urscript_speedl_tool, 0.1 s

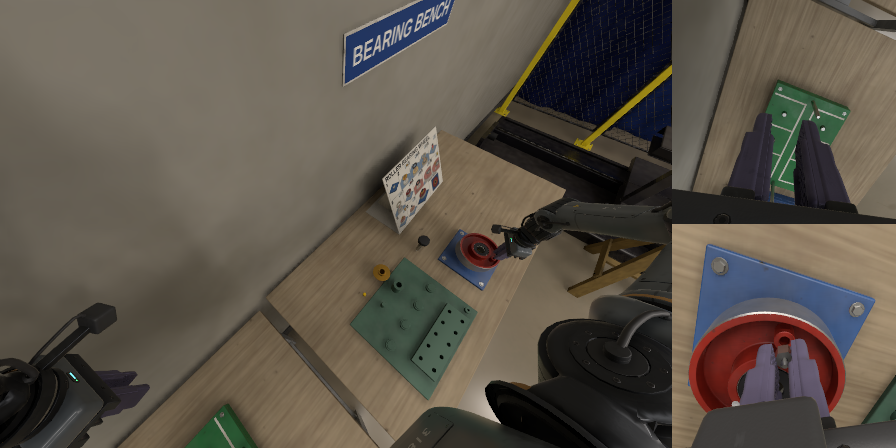R 616 783 335, 0 100 0, -25 0 -97, 13. L -310 414 -40, 0 100 0, 86 0 -51, 21. Base. Head -34 59. Camera 1766, 0 86 51, 100 0 0

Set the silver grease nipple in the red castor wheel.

speedl(in_tool([0.002, 0.002, 0.023, 0.01, 0.03, 0.00]), a=5) # right
rq_move(255) # right
speedl(in_tool([0.000, 0.000, 0.000, 0.00, 0.00, 0.00]), a=5) # left
rq_move(199) # left
set_base([0.000, 0.000, 0.00])
set_head([0.00, 0.00])
